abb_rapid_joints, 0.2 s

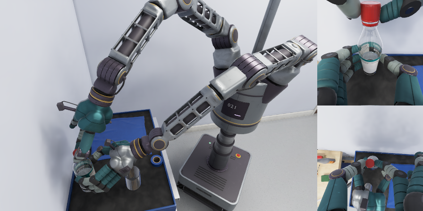R joints 7 51 -2 66 136 -36 -32, 1004 -418 246, 47 -21 -86, -62 -77 -15, 28, tips 0 -29 231, 37 155 214, 0 27 234, -37 154 215. L joints -21 89 0 51 134 16 -73, 1001 -413 102, 64 -64 -43, -70 -71 0, 66, tips 0 48 231, 37 -43 233, 0 -46 234, -37 -43 233. Torso joints 305. Camera 1224 85 834, -67 -42 -61, -55 84 2
T_ROB_R: MoveAbsJ [7.0,50.9,-2.0,65.7,136.4,-35.8,-31.7], vmax, fine, tool0;
T_ROB_R: g_MoveTo 28.2;
T_ROB_R: Set_thumb [0.0,-29.3,231.1];
T_ROB_R: Set_index [36.8,154.8,214.3];
T_ROB_R: Set_middle [0.0,27.2,233.8];
T_ROB_R: Set_ring [-36.8,153.6,214.7];
T_ROB_L: MoveAbsJ [-20.8,89.3,0.2,50.9,134.3,15.5,-72.7], vmax, fine, tool0;
T_ROB_L: g_MoveTo 66.0;
T_ROB_L: Set_thumb [0.0,47.9,231.3];
T_ROB_L: Set_index [36.8,-43.0,233.4];
T_ROB_L: Set_middle [0.0,-46.4,234.1];
T_ROB_L: Set_ring [-36.8,-43.2,233.1];
Set_torso [305.0];

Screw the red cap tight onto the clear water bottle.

T_ROB_R: MoveAbsJ [1.6,53.7,-8.3,62.2,136.8,-40.4,-19.9], vmax, fine, tool0;
T_ROB_R: g_MoveTo 13.6;
T_ROB_R: Set_thumb [0.0,-9.5,224.3];
T_ROB_R: Set_index [36.9,144.8,221.3];
T_ROB_R: Set_middle [0.0,-1.9,221.9];
T_ROB_R: Set_ring [-36.9,142.6,221.7];
T_ROB_L: MoveAbsJ [-20.8,89.4,0.3,50.7,134.3,15.5,-72.7], vmax, fine, tool0;
T_ROB_L: g_MoveTo 51.2;
T_ROB_L: Set_thumb [0.0,30.7,227.3];
T_ROB_L: Set_index [36.9,-34.9,231.9];
T_ROB_L: Set_middle [0.0,-33.7,231.6];
T_ROB_L: Set_ring [-36.9,-33.6,230.6];
